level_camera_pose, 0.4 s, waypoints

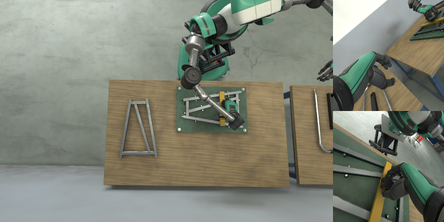R 364 1119 160, -1 100 0, 15 0 99, 42, tips 15 18 125, 24 75 126, 6 76 126, -10 40 66, -21 39 60. L 922 1031 342, -19 91 -38, 41 42 81, 36, tips 15 -21 124, 23 -72 126, 6 -73 126, -10 -41 66, -21 -40 59. Base. Camera 1200, 0 99 12, 100 0 0
R591780290499600500515500599042t500500500i500500500m500500500r500500500l500500500 L730758336481591462541542581036t500500500i500500500m500500500r500500500l500500500 B500500500

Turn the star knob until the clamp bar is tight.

R591780290499600500527500596023t504540484i498478494m499475491r500500495l501501496 L730758335481591462541542581036l500500499
